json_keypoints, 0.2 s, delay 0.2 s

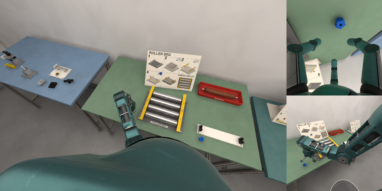R 460 302 91, 41 40 -82, 20 84 51, 76, tips 0 -46 152, 40 23 152, -40 23 152. Base. Camera 96 27 861, 52 21 -83, 37 -93 0
{"arm": {"points": [410.8, 254.7, 189.6, 450.7, 262.2, 66.9, 469.6, 342.6, 115.3], "thumb": [0.0, -46.5, 152.4], "index": [40.0, 23.1, 152.3], "middle": [-39.7, 22.9, 152.2]}, "base": [0.0, 0.0, 0.000]}

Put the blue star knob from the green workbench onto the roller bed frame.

{"arm": {"points": [434.1, 295.4, 184.5, 459.7, 283.0, 58.4, 420.8, 368.3, 78.6], "index": [40.2, 23.1, 152.3], "middle": [-39.9, 23.3, 152.1]}, "base": [0.1, 0.0, 0.000]}
